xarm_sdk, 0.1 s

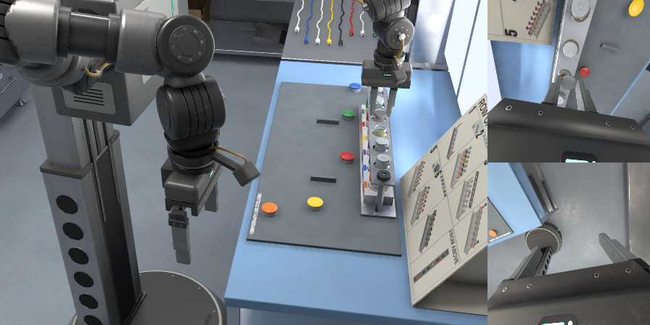R 394 -487 319, 0 0 -100, 0 -100 0, 110. L 613 188 181, 0 0 -100, -99 -14 0, 29. Base. Camera 651 -1112 915, -23 78 -58, 96 28 0
right.set_servo_cartesian([394.2, -486.6, 319.0, -180.0, 0.0, 0.0])
right.set_gripper_position(850)
left.set_servo_cartesian([613.4, 188.0, 181.5, 180.0, -0.1, -81.7])
left.set_gripper_position(222)
base.move(0.0, 0.0, 0.0)

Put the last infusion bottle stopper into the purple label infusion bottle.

right.set_servo_cartesian([394.3, -486.9, 318.7, -180.0, 0.0, 0.0])
left.set_servo_cartesian([617.9, 205.4, 166.4, 180.1, 0.0, -81.7])
left.set_gripper_position(153)
